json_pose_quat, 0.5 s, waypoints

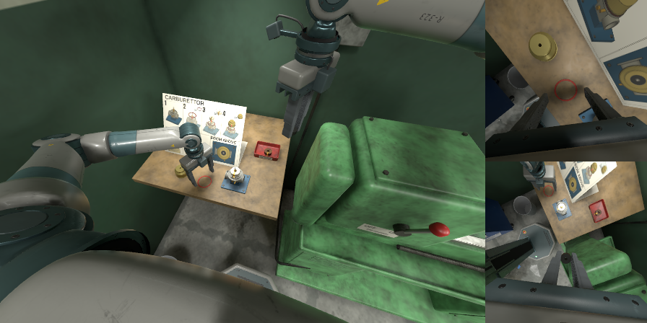R 486 10 1262, 0 0 -100, 88 -48 0, 25. L 483 333 886, 0 1 -100, 92 -39 0, 92. Base. Head 18 52. Camera 128 25 1560, 58 19 -79, 31 -95 0
{"right": {"position": [0.486, 0.010, 1.262], "rotation": [0.002, 0.861, 0.508, 0.001], "gripper": 0.025}, "left": {"position": [0.483, 0.333, 0.886], "rotation": [0.002, -0.834, -0.551, -0.001], "gripper": 0.092}, "base": [0.000, 0.000, 0.000], "head": [0.315, 0.908]}

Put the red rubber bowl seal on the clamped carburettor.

{"right": {"gripper": 0.016}, "left": {"position": [0.483, 0.333, 0.863], "rotation": [0.001, -0.833, -0.553, -0.001], "gripper": 0.084}}
